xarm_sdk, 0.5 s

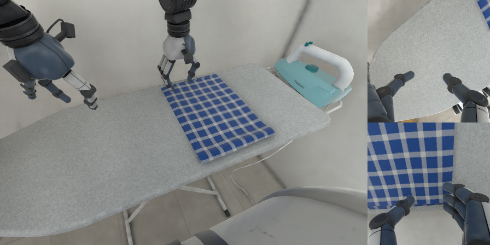R 668 -204 933, 0 0 -100, 1 100 0, 53, tips 0 -36 145, 23 35 147, 0 35 146, -23 35 146. L 583 80 1005, 10 -9 -99, -64 -77 0, 54, tips 0 36 145, 23 -102 129, 0 -35 146, -23 -102 129. Camera 218 -30 1261, 61 -26 -75, -38 -92 0
right.set_servo_cartesian([667.5, -203.8, 932.7, -179.8, -0.2, 179.7])
right.set_gripper_position(359)
right.move_thumb(0.0, -36.3, 144.8)
right.move_index(23.0, 34.8, 146.8)
right.move_middle(0.0, 34.7, 146.4)
right.move_ring(-23.0, 35.0, 146.3)
left.set_servo_cartesian([583.4, 80.1, 1005.1, 179.8, -7.9, -40.0])
left.set_gripper_position(361)
left.move_thumb(0.0, 36.4, 145.0)
left.move_index(23.0, -102.1, 129.0)
left.move_middle(0.0, -35.0, 146.4)
left.move_ring(-23.0, -102.1, 129.0)

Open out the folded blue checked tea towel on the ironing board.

right.set_servo_cartesian([666.7, -202.0, 913.5, -179.8, -0.1, 179.6])
right.set_gripper_position(360)
right.move_thumb(0.0, -36.1, 144.3)
right.move_index(23.0, 35.3, 146.8)
right.move_middle(0.0, 34.9, 146.4)
right.move_ring(-23.0, 34.9, 146.4)
left.set_servo_cartesian([582.6, 80.0, 1005.9, 179.9, -8.0, -40.0])
left.set_gripper_position(363)
left.move_thumb(0.0, 36.3, 144.6)
left.move_index(23.0, -102.2, 128.9)
left.move_middle(0.0, -35.3, 146.4)
left.move_ring(-23.0, -102.2, 128.9)
